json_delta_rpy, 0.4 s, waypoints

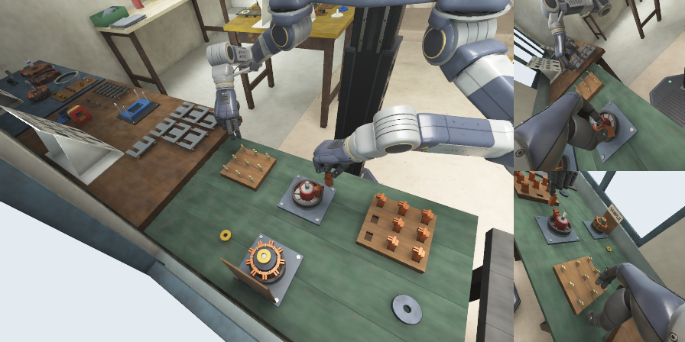R 345 -296 928, 0 0 -100, 87 50 0, 52, tips 15 14 124, 24 81 126, 6 80 125, -10 40 66, -21 39 59. L 392 54 930, 4 -1 -100, 18 98 0, 0, tips 15 -35 124, 16 -55 125, 6 -45 63, -10 -43 56, -22 -42 51. Base. Camera 780 165 1441, -46 -45 -77, -53 83 -17

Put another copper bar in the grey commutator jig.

{"right": {"position": {"x": 0.1, "y": -0.4, "z": -0.1}, "thumb": {"thumb_x": 0.1, "thumb_y": 0.7, "thumb_z": 0.0}, "index": {"index_x": 0.0, "index_y": -0.1, "index_z": 0.0}, "ring": {"ring_x": 0.0, "ring_y": 0.0, "ring_z": -0.1}, "little": {"little_x": 0.5, "little_y": 0.0, "little_z": -0.6}}, "left": {"position": {"x": -5.4, "y": -26.5, "z": -2.1}, "rotation": {"roll": 0.2, "pitch": -0.6, "yaw": -18.0}, "thumb": {"thumb_x": 1.1, "thumb_y": -9.5, "thumb_z": -2.9}, "index": {"index_x": 2.1, "index_y": 8.9, "index_z": -3.0}, "middle": {"middle_x": 0.0, "middle_y": 0.1, "middle_z": -0.2}, "ring": {"ring_x": -0.2, "ring_y": -0.2, "ring_z": -0.4}, "little": {"little_x": 0.7, "little_y": 0.8, "little_z": 0.1}}, "base": {"forward": -0.2, "left": 0.2, "turn_left": 0.0}}
